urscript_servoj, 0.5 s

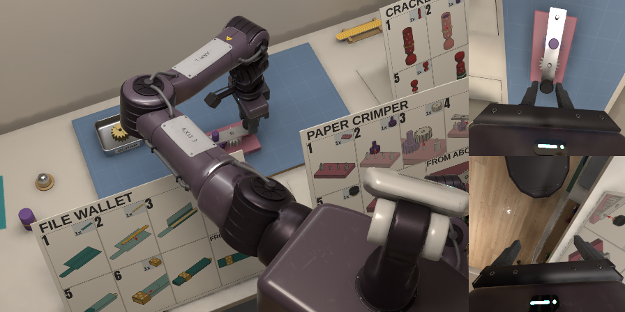R joints 7 -5 -42 106 3 -114 40, 373 42 912, 0 0 -100, 0 100 0, 110. L joints 58 78 -74 83 -74 -5 66, 420 508 881, 0 0 -100, 46 89 0, 36. Torso joints 786. Base. Camera -363 -91 2345, 40 33 -85, 61 -79 -2
servoj([0.1227, -0.0844, -0.7364, 1.8459, 0.0492, -1.9930, 0.6953]) # right
rq_move(0) # right
servoj([1.0071, 1.3580, -1.2849, 1.4444, -1.2891, -0.0798, 1.1493]) # left
rq_move(172) # left
set_torso([0.786])
set_base([0.000, 0.000, 0.0000])

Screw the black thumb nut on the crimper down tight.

servoj([0.9504, 1.3516, -1.2129, 1.4347, -1.3041, -0.0909, 1.8757]) # left
rq_move(207) # left
set_base([0.000, 0.000, -0.0004])
